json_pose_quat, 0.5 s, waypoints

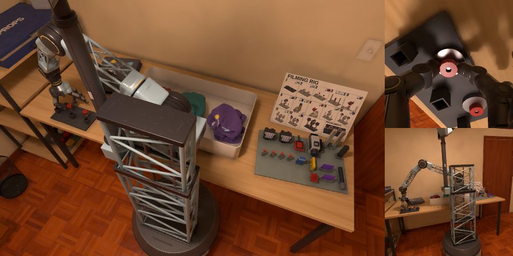R 200 773 49, -1 0 -100, 84 -55 -1, 23, tips 0 -25 176, 30 99 175, 0 22 178, -30 99 175. Base. Camera -507 -310 1181, 57 22 -79, 36 -93 0
{"arm": {"position": [0.200, 0.773, 0.049], "rotation": [0.003, -0.880, -0.474, 0.004], "gripper": 0.023, "thumb": [0.000, -0.025, 0.176], "index": [0.030, 0.099, 0.175], "middle": [0.000, 0.022, 0.178], "ring": [-0.030, 0.099, 0.175]}, "base": [0.000, 0.000, 0.000]}

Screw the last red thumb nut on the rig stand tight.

{"arm": {"rotation": [0.001, -0.961, -0.278, 0.000], "gripper": 0.008, "thumb": [0.000, -0.018, 0.174], "middle": [0.000, 0.009, 0.175]}}
